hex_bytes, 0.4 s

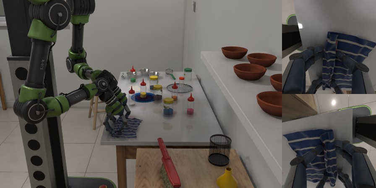R -133 708 1297, 0 100 0, -99 0 12, 30, tips 0 -24 145, 12 23 147, -12 23 146. L -123 708 1413, 0 100 1, 99 1 -11, 35, tips 0 27 146, 12 -25 147, -12 -26 147. Base. Camera 728, 0 37 93, 100 1 0

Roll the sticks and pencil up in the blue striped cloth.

8077F37B081880B7E9B648007E680080081A80080081A8007E682D7B37EF7ED803B4F800800800800800800800800800800800800
